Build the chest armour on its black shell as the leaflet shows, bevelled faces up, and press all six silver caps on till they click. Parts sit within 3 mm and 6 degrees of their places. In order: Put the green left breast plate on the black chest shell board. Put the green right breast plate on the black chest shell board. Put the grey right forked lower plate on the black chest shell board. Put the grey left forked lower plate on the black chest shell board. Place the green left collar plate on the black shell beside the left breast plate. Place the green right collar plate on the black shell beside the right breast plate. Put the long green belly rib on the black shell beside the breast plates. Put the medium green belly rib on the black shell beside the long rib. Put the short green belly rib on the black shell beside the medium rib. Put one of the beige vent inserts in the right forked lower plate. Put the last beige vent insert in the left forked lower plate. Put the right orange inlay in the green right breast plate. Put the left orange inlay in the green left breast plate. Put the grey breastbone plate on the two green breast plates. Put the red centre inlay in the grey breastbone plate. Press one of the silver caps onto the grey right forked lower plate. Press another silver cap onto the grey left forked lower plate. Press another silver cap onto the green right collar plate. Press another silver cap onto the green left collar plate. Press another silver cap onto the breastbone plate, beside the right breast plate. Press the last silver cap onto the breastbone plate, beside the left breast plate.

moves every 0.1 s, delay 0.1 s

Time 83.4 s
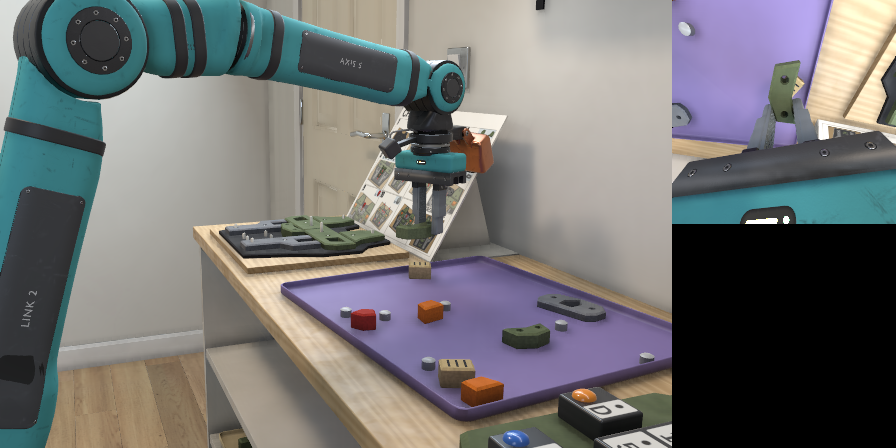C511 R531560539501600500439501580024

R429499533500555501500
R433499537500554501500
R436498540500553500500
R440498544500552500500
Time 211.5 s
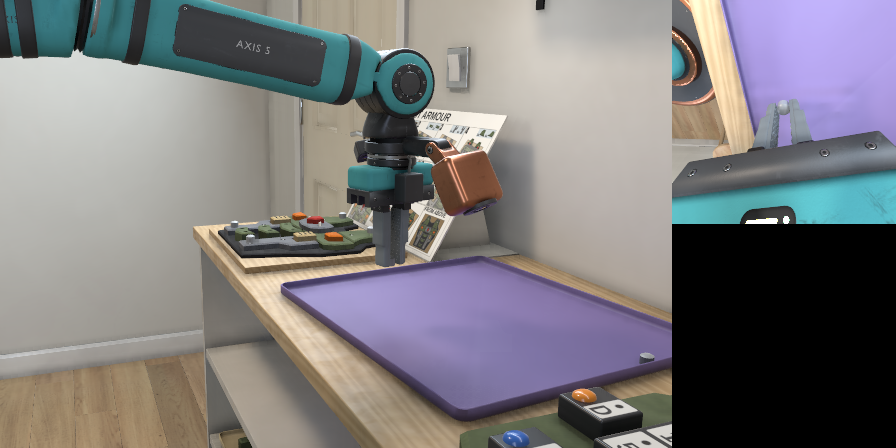C511 R515559486500600499581500559015

R480500582
R480499582
R480500582501501500500
R480500582
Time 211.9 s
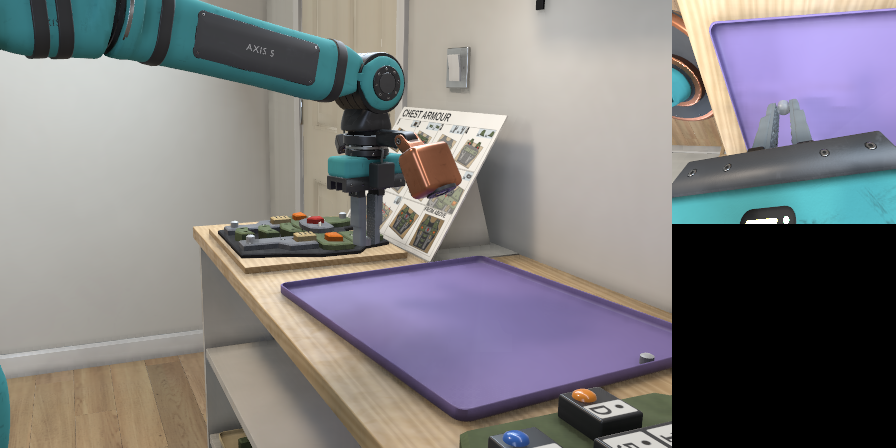C511 R508558515500600499581500559015

R480500581
R480500581
R480500581
R480500581
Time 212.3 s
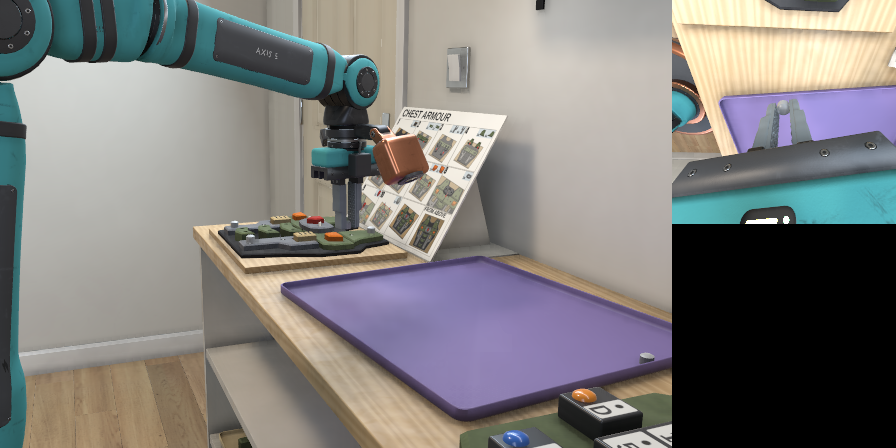C511 R502558544501600499581500558015

R480500581
R480500581
R481501578
R482503572
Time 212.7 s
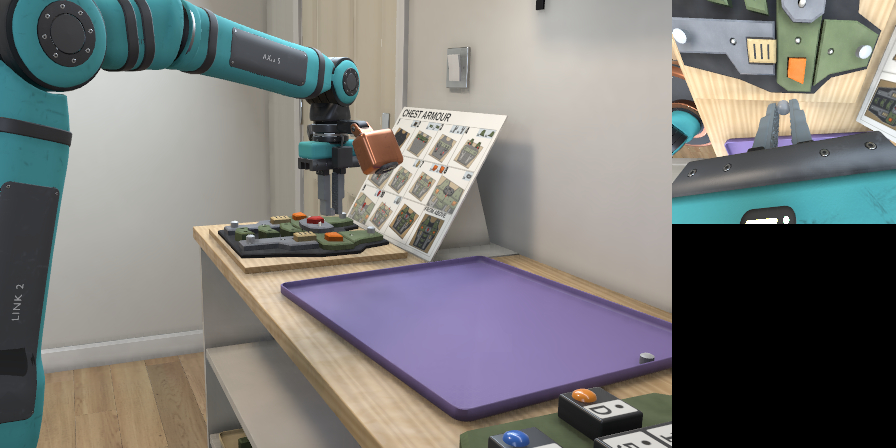C511 R495559572501600499581500558015

R485507560
R488511547
R492514528
R496514513
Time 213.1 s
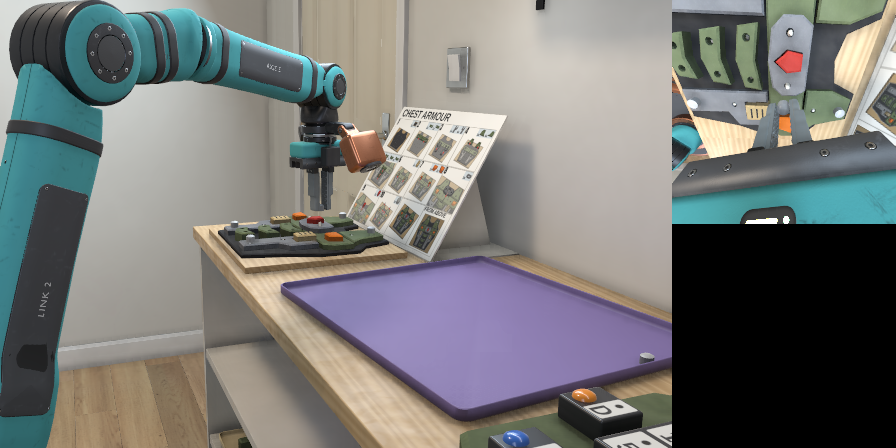C511 R491562590500600499581500558015

R498509503
R499504500
hold
hold
